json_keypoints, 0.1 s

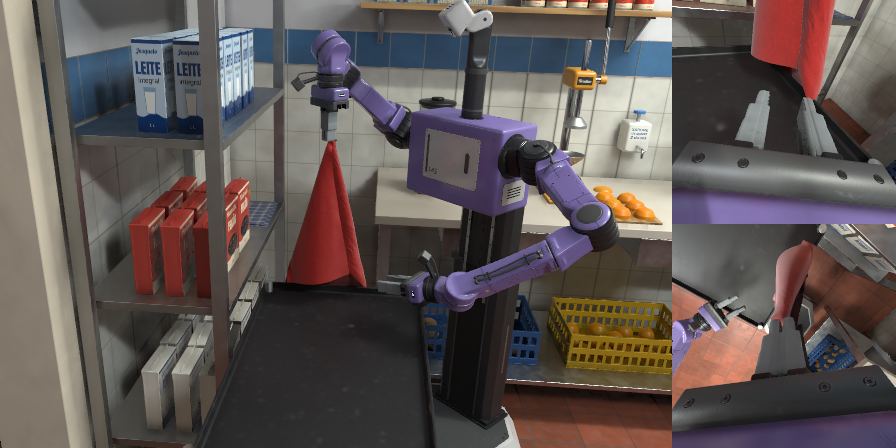R 523 -78 1314, 0 0 -100, -3 -100 0, 2. L 462 98 951, 20 -96 -21, -98 -21 0, 33. Camera 1513 1101 1651, -61 -71 -35, -76 65 3
{"right": {"points": [522.2, -78.0, 1433.6, 522.9, -67.1, 1313.6, 522.2, -88.9, 1313.6]}, "left": {"points": [437.6, 213.0, 976.5, 436.1, 92.7, 951.4, 488.3, 103.9, 951.4]}}

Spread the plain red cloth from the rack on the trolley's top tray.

{"right": {"points": [522.1, -78.1, 1433.7, 522.9, -65.9, 1313.7, 522.1, -90.2, 1313.7]}, "left": {"points": [428.6, 198.6, 973.4, 436.7, 78.4, 949.1, 487.8, 93.6, 949.2]}}
